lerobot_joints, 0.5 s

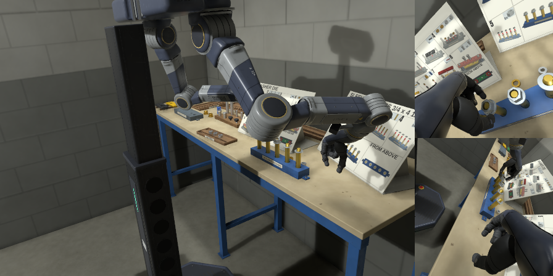R joints 84 50 -80 67 86 -90 -102, 376 -406 143, 0 0 -100, 14 99 0, 23, tips 16 20 124, 15 73 125, 7 43 74, -10 41 66, -22 39 60. L joints 14 23 -75 88 -13 -80 71, 440 -10 121, 0 0 -100, -99 -14 0, 20, tips 15 -22 124, 15 -71 125, 6 -44 74, -10 -40 66, -21 -39 59. Torso joints 810. Base. Camera -357 -979 595, 43 83 -35, 87 -48 -8
{"right_j1.pos": 84.2, "right_j2.pos": 50.4, "right_j3.pos": -79.9, "right_j4.pos": 67.2, "right_j5.pos": 85.9, "right_j6.pos": -90.2, "right_j7.pos": -102.4, "right_grip.pos": 24, "right_thumb_x.pos": 15.5, "right_thumb_y.pos": 19.9, "right_thumb_z.pos": 124.1, "right_index_x.pos": 15.2, "right_index_y.pos": 73.0, "right_index_z.pos": 125.3, "right_middle_x.pos": 6.6, "right_middle_y.pos": 43.4, "right_middle_z.pos": 73.7, "right_ring_x.pos": -10.1, "right_ring_y.pos": 40.6, "right_ring_z.pos": 66.0, "right_little_x.pos": -21.5, "right_little_y.pos": 38.9, "right_little_z.pos": 59.6, "left_j1.pos": 14.1, "left_j2.pos": 23.0, "left_j3.pos": -74.9, "left_j4.pos": 87.5, "left_j5.pos": -12.6, "left_j6.pos": -80.3, "left_j7.pos": 71.0, "left_grip.pos": 21, "left_thumb_x.pos": 15.3, "left_thumb_y.pos": -21.9, "left_thumb_z.pos": 123.7, "left_index_x.pos": 15.2, "left_index_y.pos": -71.1, "left_index_z.pos": 124.9, "left_middle_x.pos": 6.2, "left_middle_y.pos": -43.7, "left_middle_z.pos": 73.6, "left_ring_x.pos": -10.0, "left_ring_y.pos": -40.3, "left_ring_z.pos": 65.6, "left_little_x.pos": -21.3, "left_little_y.pos": -38.9, "left_little_z.pos": 59.1, "t1.pos": 809.6, "forward.pos": 0.0, "left.pos": 0.0, "turn_left.pos": 0.0}

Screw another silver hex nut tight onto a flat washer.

{"right_j1.pos": 84.2, "right_j2.pos": 50.4, "right_j3.pos": -79.9, "right_j4.pos": 67.2, "right_j5.pos": 85.9, "right_j6.pos": -90.2, "right_j7.pos": -102.4, "right_grip.pos": 24, "right_thumb_x.pos": 15.6, "right_thumb_y.pos": 19.9, "right_thumb_z.pos": 124.1, "right_index_x.pos": 15.4, "right_index_y.pos": 72.9, "right_index_z.pos": 125.3, "right_middle_x.pos": 6.6, "right_middle_y.pos": 43.5, "right_middle_z.pos": 73.9, "right_ring_x.pos": -10.1, "right_ring_y.pos": 40.7, "right_ring_z.pos": 65.9, "right_little_x.pos": -21.3, "right_little_y.pos": 38.9, "right_little_z.pos": 59.7, "left_j1.pos": 13.1, "left_j2.pos": 23.1, "left_j3.pos": -74.4, "left_j4.pos": 86.9, "left_j5.pos": -13.3, "left_j6.pos": -81.2, "left_j7.pos": 72.7, "left_grip.pos": 17, "left_thumb_x.pos": 15.3, "left_thumb_y.pos": -23.2, "left_thumb_z.pos": 123.6, "left_index_x.pos": 15.3, "left_index_y.pos": -70.0, "left_index_z.pos": 124.6, "left_middle_x.pos": 6.0, "left_middle_y.pos": -43.5, "left_middle_z.pos": 74.2, "left_ring_x.pos": -10.0, "left_ring_y.pos": -40.2, "left_ring_z.pos": 66.2, "left_little_x.pos": -21.4, "left_little_y.pos": -38.8, "left_little_z.pos": 59.7, "t1.pos": 809.6, "forward.pos": -0.1, "left.pos": 0.2, "turn_left.pos": 0.0}
